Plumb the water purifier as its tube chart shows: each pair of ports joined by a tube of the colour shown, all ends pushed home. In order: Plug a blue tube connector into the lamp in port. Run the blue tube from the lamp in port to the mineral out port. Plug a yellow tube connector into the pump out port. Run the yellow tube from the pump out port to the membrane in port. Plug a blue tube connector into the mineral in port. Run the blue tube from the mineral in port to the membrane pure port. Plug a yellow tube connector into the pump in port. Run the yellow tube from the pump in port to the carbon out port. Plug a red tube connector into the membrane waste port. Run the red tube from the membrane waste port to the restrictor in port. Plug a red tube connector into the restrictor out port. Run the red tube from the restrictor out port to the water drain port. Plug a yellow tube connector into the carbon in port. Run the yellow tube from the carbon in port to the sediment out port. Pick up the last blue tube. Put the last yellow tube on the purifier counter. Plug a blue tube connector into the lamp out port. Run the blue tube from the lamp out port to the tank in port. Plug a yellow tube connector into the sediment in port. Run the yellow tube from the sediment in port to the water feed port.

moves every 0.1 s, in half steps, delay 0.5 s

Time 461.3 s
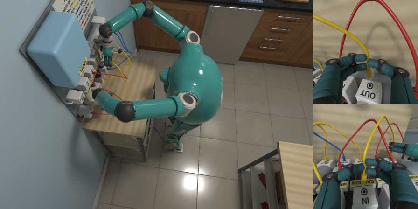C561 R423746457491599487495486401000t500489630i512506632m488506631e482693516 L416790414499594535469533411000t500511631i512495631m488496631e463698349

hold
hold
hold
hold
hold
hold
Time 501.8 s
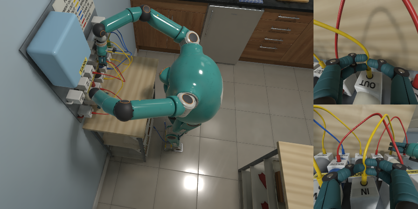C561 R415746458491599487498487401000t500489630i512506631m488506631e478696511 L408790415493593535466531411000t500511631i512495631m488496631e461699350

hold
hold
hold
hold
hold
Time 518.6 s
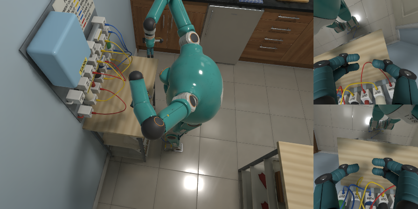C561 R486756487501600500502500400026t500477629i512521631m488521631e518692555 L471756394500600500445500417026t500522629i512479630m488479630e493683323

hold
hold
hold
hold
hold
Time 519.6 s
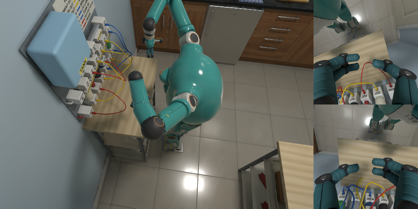C561 R486755487501600500502500400026t500477629i512521631m488521631e518692555 L471756393500600500445500416026t500522629i512479630m488479630e493683323

hold
hold
hold
hold
hold
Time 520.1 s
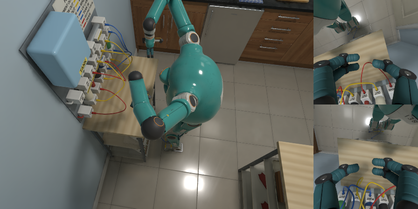C561 R486755487501600500502500400026t500477629i512521631m488521631e518692555 L471756393500600500445500416026t500522629i512479630m488479630e493683323

hold
hold
hold
hold
hold
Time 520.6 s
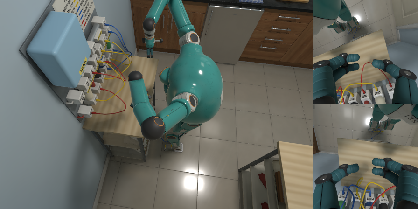C561 R486755487501600500502500400026t500477629i512521631m488521631e518692555 L471756393500600500445500416026t500522629i512479630m488479630e493683323

hold
hold
hold
hold
hold
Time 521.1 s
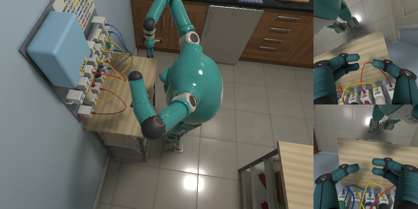C561 R486755487501600500502500400026t500477629i512521631m488521631e518692555 L471756393500600500445500416026t500522629i512479630m488479630e493683323

hold
hold
hold
hold
hold
hold
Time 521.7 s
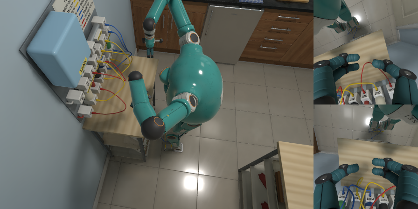C561 R486755487501600500502500400026t500477629i512521631m488521631e518692555 L471756393500600500445500416026t500522629i512479630m488479630e493683323

hold
hold
hold
hold
hold
hold
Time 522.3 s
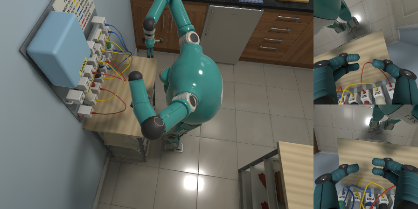C561 R486755487501600500502500400026t500477629i512521631m488521631e518692555 L471756393500600500445500416026t500522629i512479630m488479630e493683323

hold
hold
hold
hold
hold
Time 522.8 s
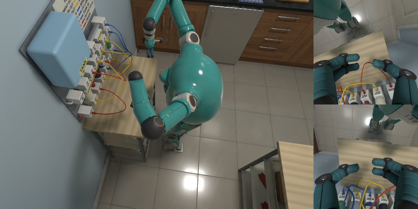C561 R486755487501600500502500400026t500477629i512521631m488521631e518692555 L471756393500600500445500416026t500522629i512479630m488479630e493683323

hold
hold
hold
hold
hold
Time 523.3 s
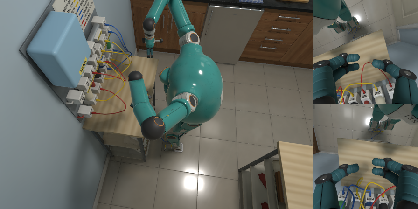C561 R486755487501600500502500400026t500477629i512521631m488521631e518692555 L471756393500600500445500416026t500522629i512479630m488479630e493683323

hold
hold
hold
hold
hold
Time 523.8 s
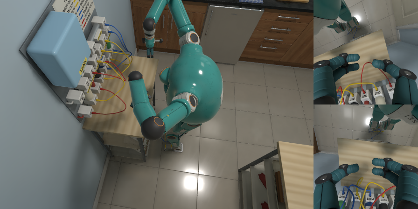C561 R486755487501600500502500400026t500477629i512521631m488521631e518692555 L471756393500600500445500416026t500522629i512479630m488479630e493683323

hold
hold
hold
hold
hold
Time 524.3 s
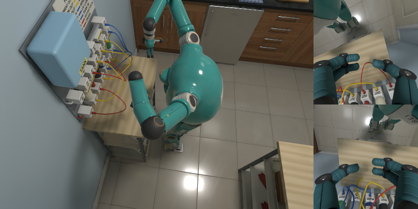C561 R486755487501600500502500400026t500477629i512521631m488521631e518692555 L471756393500600500445500416026t500522629i512479630m488479630e493683323

hold
hold
hold
hold
hold
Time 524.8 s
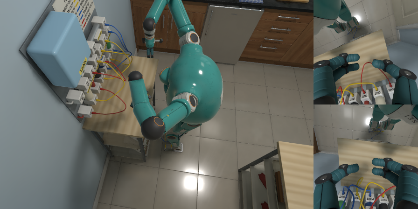C561 R486755487501600500502500400026t500477629i512521631m488521631e518692555 L471756393500600500445500416026t500522629i512479630m488479630e493683323

hold
hold
hold
hold
hold
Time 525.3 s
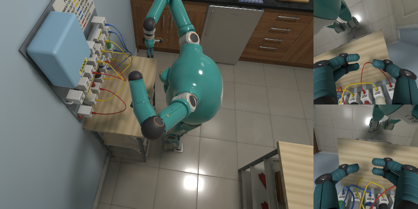C561 R486755487501600500502500400026t500477629i512521631m488521631e518692555 L471756393500600500445500416026t500522629i512479630m488479630e493683323

hold
hold
hold
hold
hold
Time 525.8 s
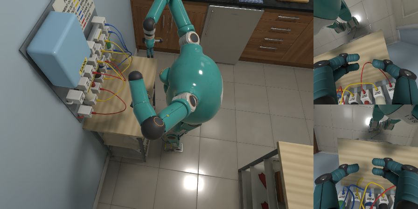C561 R486755487501600500502500400026t500477629i512521631m488521631e518692555 L471756393500600500445500416026t500522629i512479630m488479630e493683323

hold
hold
hold
hold
hold
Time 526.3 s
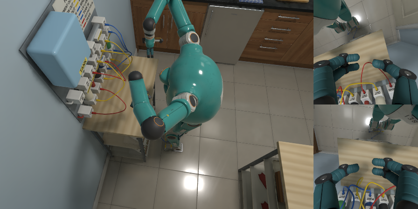C561 R486755487501600500502500400026t500477629i512521631m488521631e518692555 L471756393500600500445500416026t500522629i512479630m488479630e493683323

hold
hold
hold
hold
hold
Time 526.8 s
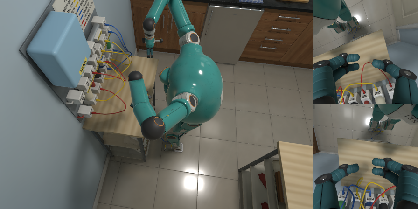C561 R486755487501600500502500400026t500477629i512521631m488521631e518692555 L471756393500600500445500416026t500522629i512479630m488479630e493683323

hold
hold
hold
hold
hold
hold
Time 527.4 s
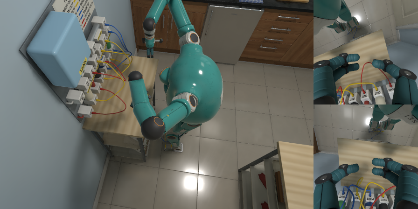C561 R486755487501600500502500400026t500477629i512521631m488521631e518692555 L471756393500600500445500416026t500522629i512479630m488479630e493683323

hold
hold
hold
hold
hold
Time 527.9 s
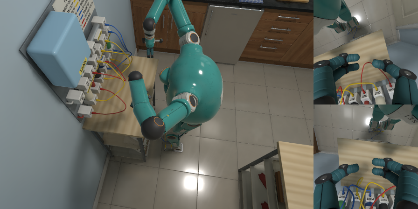C561 R486755487501600500502500400026t500477629i512521631m488521631e518692555 L471756393500600500445500416026t500522629i512479630m488479630e493683323

hold
hold
hold
hold
hold
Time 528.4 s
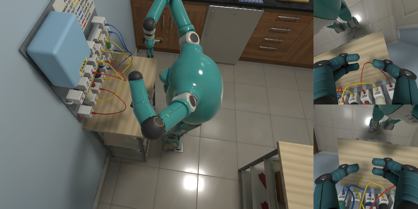C561 R486755487501600500502500400026t500477629i512521631m488521631e518692555 L471756393500600500445500416026t500522629i512479630m488479630e493683323

hold
hold
hold
hold
hold
hold
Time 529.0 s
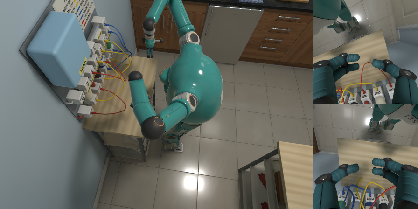C561 R486755487501600500502500400026t500477629i512521631m488521631e518692555 L471756393500600500445500416026t500522629i512479630m488479630e493683323

hold
hold
hold
hold
hold
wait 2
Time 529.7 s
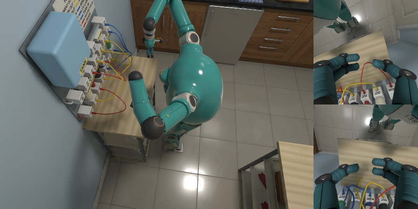C561 R486755487501600500502500400026t500477629i512521631m488521631e518692555 L471756393500600500445500416026t500522629i512479630m488479630e493683323

hold
hold
hold
hold
hold
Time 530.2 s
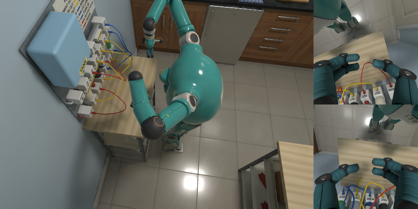C561 R486755487501600500502500400026t500477629i512521631m488521631e518692555 L471756393500600500445500416026t500522629i512479630m488479630e493683323

hold
hold
hold
hold
hold
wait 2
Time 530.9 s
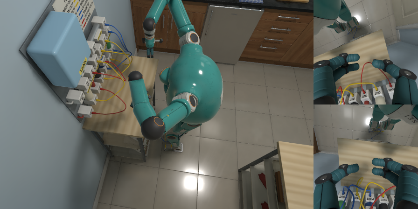C561 R486755487501600500502500400026t500477629i512521631m488521631e518692555 L471756393500600500445500416026t500522629i512479630m488479630e493683323

hold
hold
hold
hold
hold
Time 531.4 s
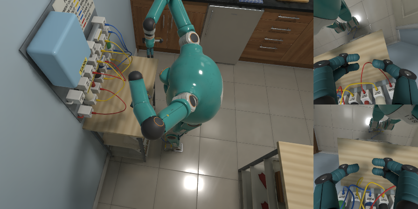C561 R486755487501600500502500400026t500477629i512521631m488521631e518692555 L471756393500600500445500416026t500522629i512479630m488479630e493683323

hold
hold
hold
hold
hold
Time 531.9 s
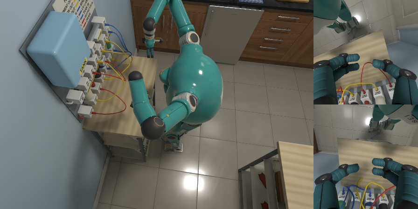C561 R486755487501600500502500400026t500477629i512521631m488521631e518692555 L471756393500600500445500416026t500522629i512479630m488479630e493683323

hold
hold
hold
hold
hold
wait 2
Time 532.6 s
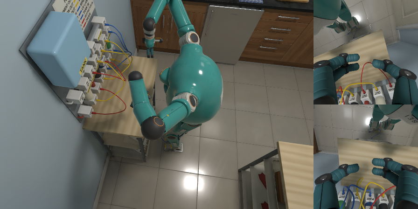C561 R486755487501600500502500400026t500477629i512521631m488521631e518692555 L471756393500600500445500416026t500522629i512479630m488479630e493683323

hold
hold
hold
hold
hold
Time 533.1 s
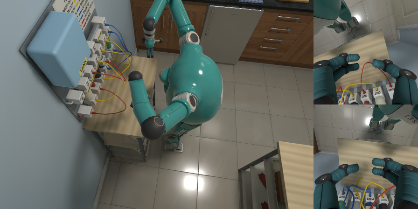C561 R486755487501600500502500400026t500477629i512521631m488521631e518692555 L471756393500600500445500416026t500522629i512479630m488479630e493683323

hold
hold
hold
hold
hold
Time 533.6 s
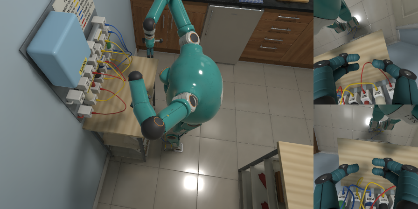C561 R486755487501600500502500400026t500477629i512521631m488521631e518692555 L471756393500600500445500416026t500522629i512479630m488479630e493683323

hold
hold
hold
hold
hold
hold
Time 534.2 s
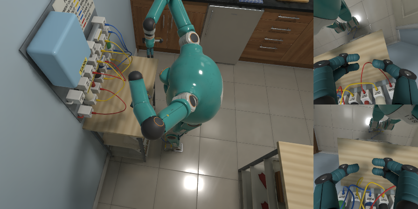C561 R486755487501600500502500400026t500477629i512521631m488521631e518692555 L471756393500600500445500416026t500522629i512479630m488479630e493683323

hold
hold
hold
hold
hold
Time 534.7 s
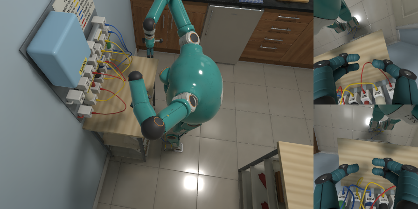C561 R486755487501600500502500400026t500477629i512521631m488521631e518692555 L471756393500600500445500416026t500522629i512479630m488479630e493683323

hold
hold
hold
hold
hold
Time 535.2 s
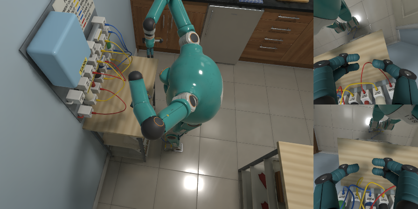C561 R486755487501600500502500400026t500477629i512521631m488521631e518692555 L471756393500600500445500416026t500522629i512479630m488479630e493683323

hold
hold
hold
hold
hold
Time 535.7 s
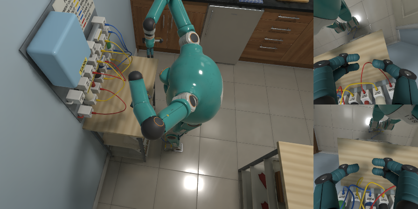C561 R486755487501600500502500400026t500477629i512521631m488521631e518692555 L471756393500600500445500416026t500522629i512479630m488479630e493683323

hold
hold
hold
hold
hold
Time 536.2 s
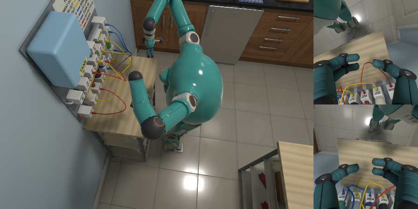C561 R486755487501600500502500400026t500477629i512521631m488521631e518692555 L471756393500600500445500416026t500522629i512479630m488479630e493683323

hold
hold
hold
hold
hold
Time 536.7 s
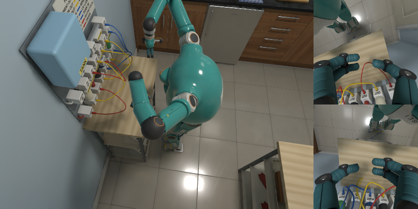C561 R486755487501600500502500400026t500477629i512521631m488521631e518692555 L471756393500600500445500416026t500522629i512479630m488479630e493683323

hold
hold
hold
hold
hold
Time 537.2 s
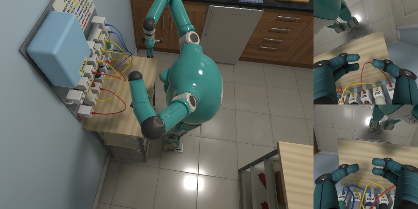C561 R486755487501600500502500400026t500477629i512521631m488521631e518692555 L471756393500600500445500416026t500522629i512479630m488479630e493683323

hold
hold
hold
hold
hold
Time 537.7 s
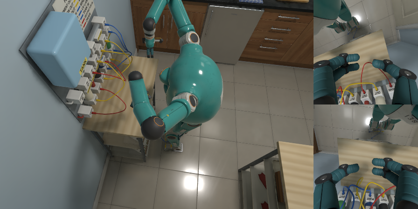C561 R486755487501600500502500400026t500477629i512521631m488521631e518692555 L471756393500600500445500416026t500522629i512479630m488479630e493683323

hold
hold
hold
hold
hold
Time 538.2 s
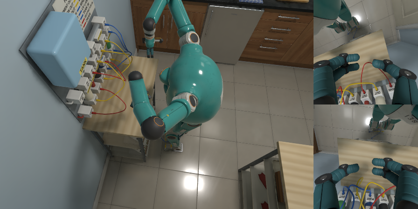C561 R486755487501600500502500400026t500477629i512521631m488521631e518692555 L471756393500600500445500416026t500522629i512479630m488479630e493683323

hold
hold
hold
hold
hold
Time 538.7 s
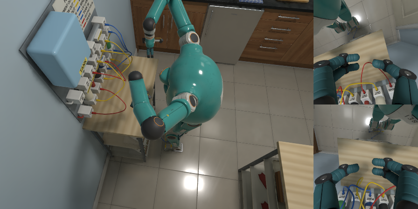C561 R486755487501600500502500400026t500477629i512521631m488521631e518692555 L471756393500600500445500416026t500522629i512479630m488479630e493683323

hold
hold
hold
hold
hold
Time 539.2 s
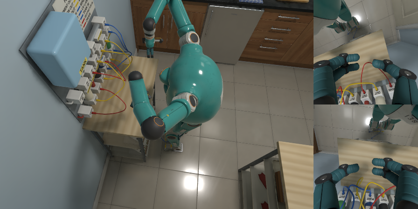C561 R486755487501600500502500400026t500477629i512521631m488521631e518692555 L471756393500600500445500416026t500522629i512479630m488479630e493683323

hold
hold
hold
hold
hold
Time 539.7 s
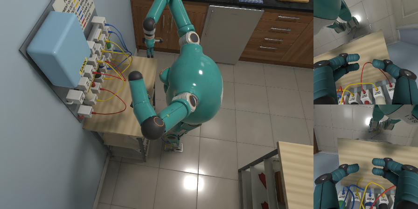C561 R486755487501600500502500400026t500477629i512521631m488521631e518692555 L471756393500600500445500416026t500522629i512479630m488479630e493683323

hold
hold
hold
hold
hold
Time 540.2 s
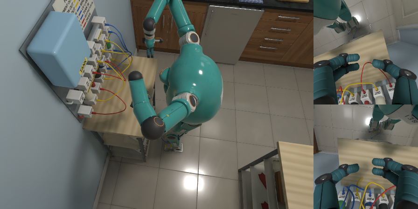C561 R486755487501600500502500400026t500477629i512521631m488521631e518692555 L471756393500600500445500416026t500522629i512479630m488479630e493683323

hold
hold
hold
hold
hold
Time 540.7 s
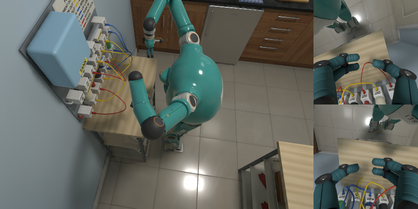C561 R486755487501600500502500400026t500477629i512521631m488521631e518692555 L471756393500600500445500416026t500522629i512479630m488479630e493683323

hold
hold
hold
hold
hold
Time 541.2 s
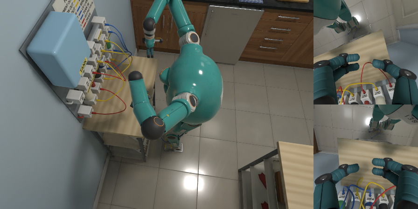C561 R486755487501600500502500400026t500477629i512521631m488521631e518692555 L471756393500600500445500416026t500522629i512479630m488479630e493683323

hold
hold
hold
hold
hold
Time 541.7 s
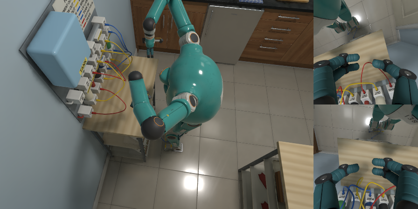C561 R486755487501600500502500400026t500477629i512521631m488521631e518692555 L471756393500600500445500416026t500522629i512479630m488479630e493683323

hold
hold
hold
hold
hold
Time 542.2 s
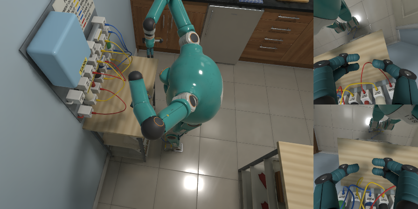C561 R486755487501600500502500400026t500477629i512521631m488521631e518692555 L471756393500600500445500416026t500522629i512479630m488479630e493683323

hold
hold
hold
hold
hold
